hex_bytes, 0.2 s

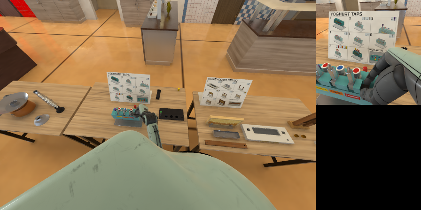R -182 742 431, -60 80 6, 14 3 99, 2, tips 20 40 148, 22 69 150, 8 54 76, -14 52 67. Base. Head 53 55. Camera 902, 0 82 57, 100 0 0

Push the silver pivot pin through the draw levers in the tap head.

8088017F2800800800F877FA7D280D7FA83B80D800800800800800800800800800800800
